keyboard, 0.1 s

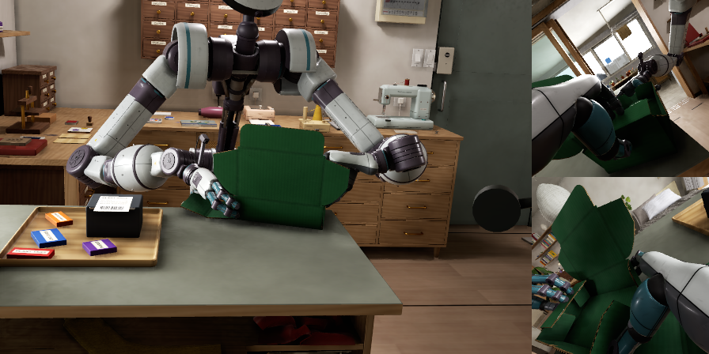R -28 463 1576, 92 37 -10, -11 -1 -99, 119, tips 18 -44 130, 30 157 132, 6 153 138. L 161 423 1553, -56 83 -2, 83 56 2, 54, tips 20 -20 153, 30 -93 154, 6 -96 155. Base. Camera 1361, 1 24 97, 100 -6 0

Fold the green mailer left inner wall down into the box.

L> d1 j1 x15
